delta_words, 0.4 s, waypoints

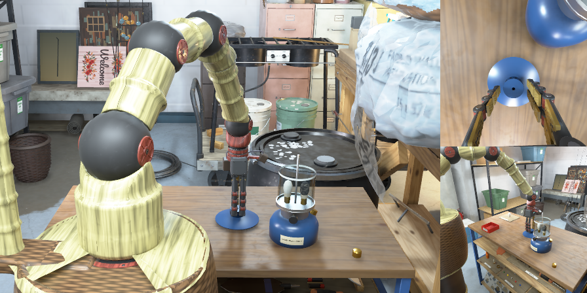R 60 751 1475, 0 100 0, 8 0 -100, 63. Camera 810, 0 35 94, 100 -1 0

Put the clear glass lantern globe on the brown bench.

R right 22 up 108 near 13 tipaway 0 open 40
